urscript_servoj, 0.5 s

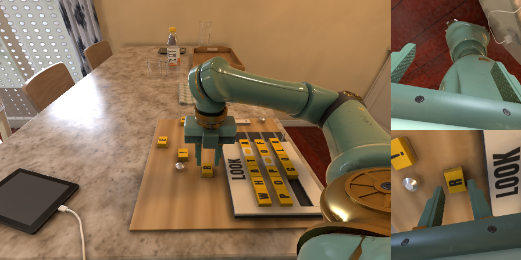R joints 68 73 -46 130 140 -133 -32, 377 -329 58, 0 0 -100, -72 -70 0, 34. L joints 148 46 -86 113 -96 140 -156, 320 189 315, 0 0 -100, 0 -100 0, 110. Torso joints 274. Base. Head -45 36. Camera 155 -62 404, 57 -57 -59, -71 -71 0
servoj([1.1842, 1.2818, -0.8105, 2.2672, 2.4371, -2.3128, -0.5645]) # right
rq_move(176) # right
servoj([2.5804, 0.7945, -1.5015, 1.9794, -1.6722, 2.4384, -2.7275]) # left
rq_move(0) # left
set_torso([0.274])
set_base([0.000, 0.000, 0.0000])
set_head([-0.7852, 0.6284])

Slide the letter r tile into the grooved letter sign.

servoj([1.0930, 1.2774, -0.7962, 2.2610, 2.3224, -2.2415, -0.6236]) # right
set_base([0.000, 0.000, -0.0001])
